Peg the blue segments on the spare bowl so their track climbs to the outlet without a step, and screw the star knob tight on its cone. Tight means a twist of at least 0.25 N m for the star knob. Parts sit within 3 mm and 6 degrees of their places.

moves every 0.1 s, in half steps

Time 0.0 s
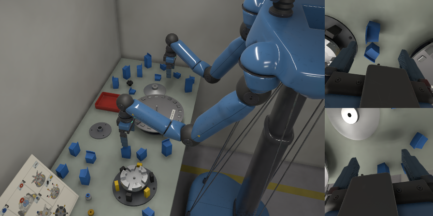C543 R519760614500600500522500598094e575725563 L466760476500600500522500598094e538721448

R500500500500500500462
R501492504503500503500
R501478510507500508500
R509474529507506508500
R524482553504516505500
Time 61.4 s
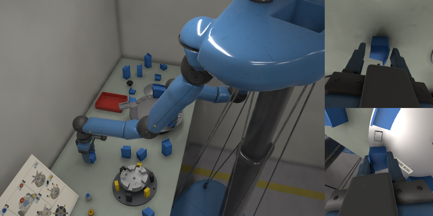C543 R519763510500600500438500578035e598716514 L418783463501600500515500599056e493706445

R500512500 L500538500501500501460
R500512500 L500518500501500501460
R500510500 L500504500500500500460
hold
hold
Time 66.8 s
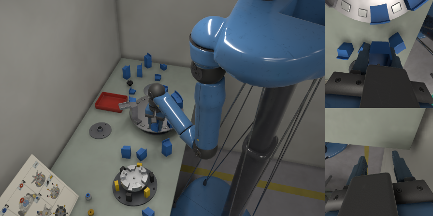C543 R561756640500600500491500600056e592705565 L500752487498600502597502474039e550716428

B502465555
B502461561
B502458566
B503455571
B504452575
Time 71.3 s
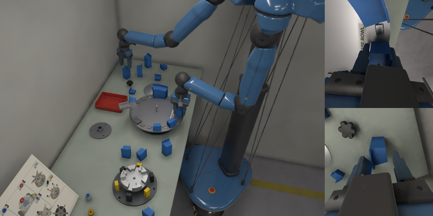C543 R444769640500600500415500553056e519699614 L531766527500600499596500472039e603717494

R500570500 L500514498
R500560500 L500514498
R500542500500500502460 L500512500
R502520500500500502460 L502512500
R502506500500500500460 L502510500
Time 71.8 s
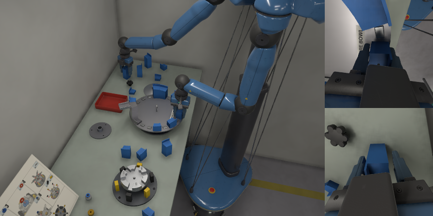C543 R444781641500600500415500552056e516697615 L531769527500600499596500472039e603717494

L500506500
hold
R498498500500500500460
hold
hold
R500500500
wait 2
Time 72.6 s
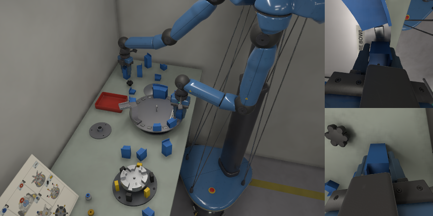C543 R445781641500600500415500552040e516697615 L531769527500600499596500472039e603717494

R500476498 L500502500500500500517
R502448490500502500500 L500500500
R509426469500510500500 L502498500
R516414446500522500500
R524428430500544500500
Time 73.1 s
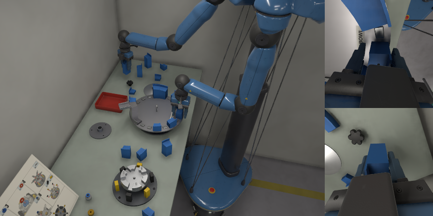C543 R447764632499600500422499563040e523703611 L531769527500600499596500472056e603717494

R526452422500566498500 L500498498
R526472422498578498500 L500482500
R523484427498582500500 L498460502
R519490433498584500500 L498432502501500504500
R518492438498584500500 L498410500504500509500
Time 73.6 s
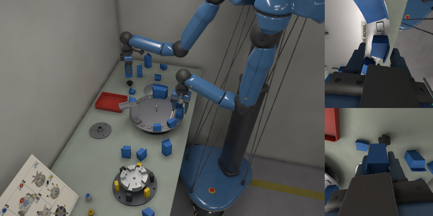C543 R453758612500600500487500599040e531708602 L530758527497600500596503472056e603717494

R519494441498584500500 L490416490504500509500
R519494441500586500500 L479436477502502509500
R519494443500586500500 L458464452501506506500
R517494444498584500500 L440492429498512502500
R517494444498584500500 L432514419497516497500
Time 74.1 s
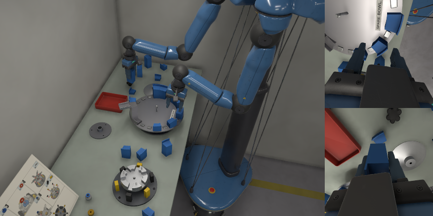C543 R458756597500600500563500578040e537711597 L520747515492600502594508466056e598717495

R517494444500586500500 L429526416495520495500
R517494442500586500500 L429532414494524492500
R519494441498584500500 L431534415496526491500
R520492439498584500500 L431534415497526493500
R520492437500584500500 L429532416499526496500
